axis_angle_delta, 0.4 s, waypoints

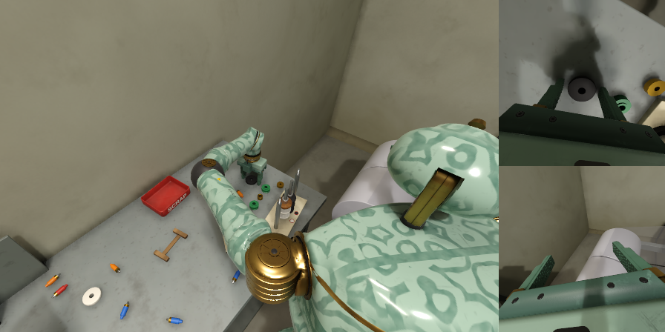R 520 -342 1007, 92 -20 -34, -21 -98 2, 110. L 616 221 812, 0 0 -100, -60 -80 0, 65. Base. Camera -115 312 1594, 72 -8 -69, -11 -99 1

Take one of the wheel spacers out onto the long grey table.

right position: 0.0 0.0 0.0; rotation: -0.70 -0.71 -0.02 0.1
left position: -1.3 -0.6 4.7; rotation: -0.23 0.97 0.07 0.1; gripper: 6.5
base: 0.0 0.0 0.0
